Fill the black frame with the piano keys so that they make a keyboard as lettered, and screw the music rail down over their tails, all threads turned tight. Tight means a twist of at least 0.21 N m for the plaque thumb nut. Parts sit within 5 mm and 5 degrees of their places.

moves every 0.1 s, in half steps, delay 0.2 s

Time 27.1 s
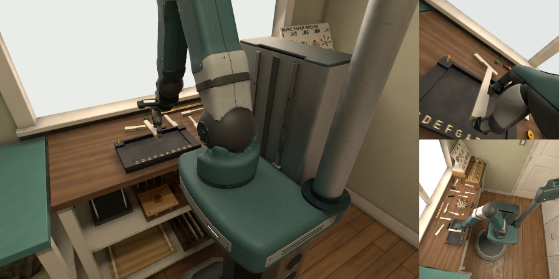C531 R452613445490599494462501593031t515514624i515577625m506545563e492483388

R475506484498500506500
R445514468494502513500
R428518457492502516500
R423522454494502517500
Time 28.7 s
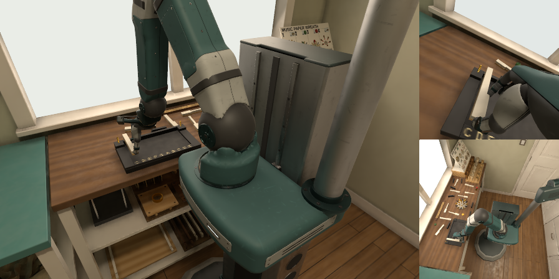C531 R432626434475596488463502593031t515514624i515577625m506545563e475492397

R499512502
R500518500
R498514499
R497506498t500510499i501491499
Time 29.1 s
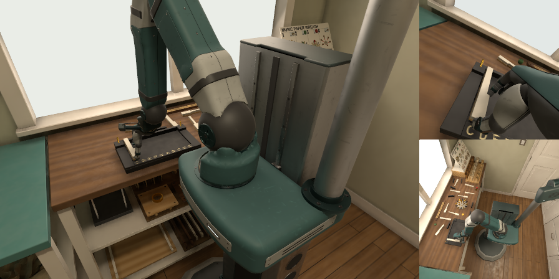C531 R432630434475596488463502593032t515514624i515576625m506545563e473495399

R497502498t500503500i500497500
Rt500499500i500501500
Rt500497500i500503500
Rt500495500i500505500
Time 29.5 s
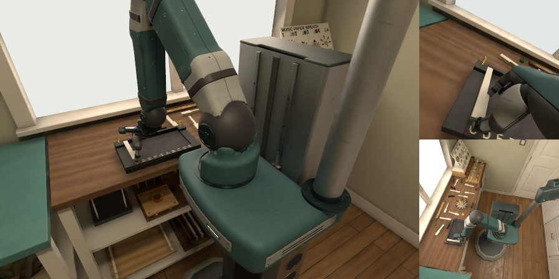C531 R431632434475596488463502593033t515513624i515577625m506545563e472496400

Rt500494500i500507500m500499505
Ri500507500m500498507
Rt500496500i500503500m500498508
R500496500m500500506
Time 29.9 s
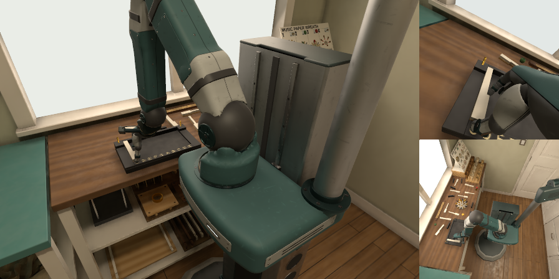C531 R431632434475596488463502593041t515508624i515584625m506544567e472496400

R500476500m500501504
R500450500t500502500
R500426500t500503500m500500502
R501416498m500500501
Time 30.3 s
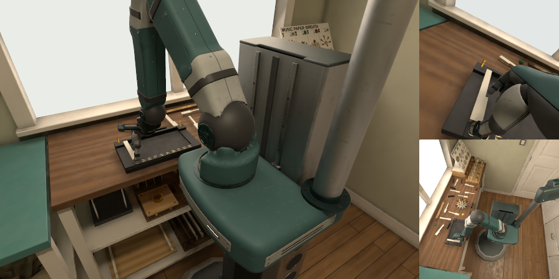C531 R431627434475596488463502593043t515506624i515585625m506544573e475492396

R501424498t500502500
R500442500
R499470502
hold
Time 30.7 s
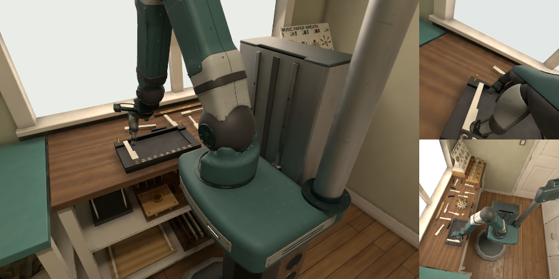C531 R432611434475596488463502593041t515509624i515585625m506543574e486483384

R498500499
hold
hold
hold
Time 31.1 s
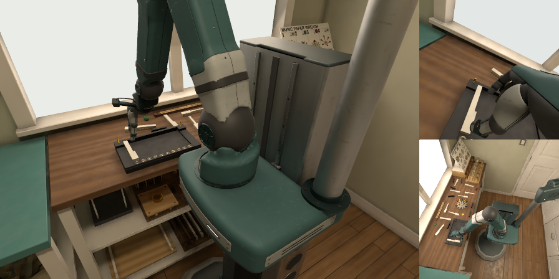C531 R431609434475596488463502593040t515509624i515585625m506544574e487482383

B498500500
B491500500
B482500500
B472500499
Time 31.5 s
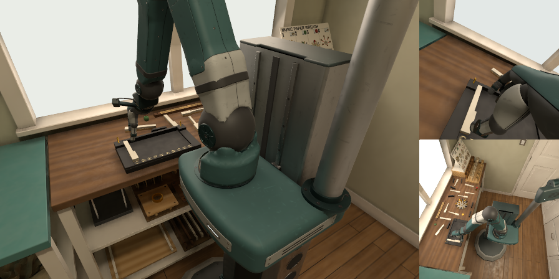C531 R432610435475596488463502593040t515509624i515585625m506544574e488482384

B463500499
B454500499
B447500499
B442500498
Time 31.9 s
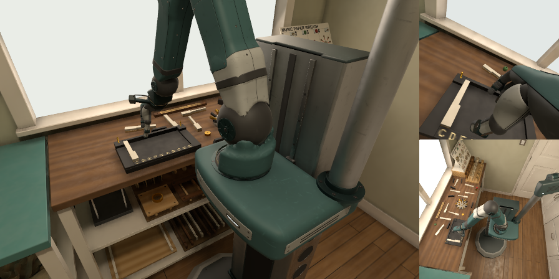C531 R446610443475596488463502593040t515509624i515585625m506544574e502482392

B438500498
B434500498
B432500498
B431500498
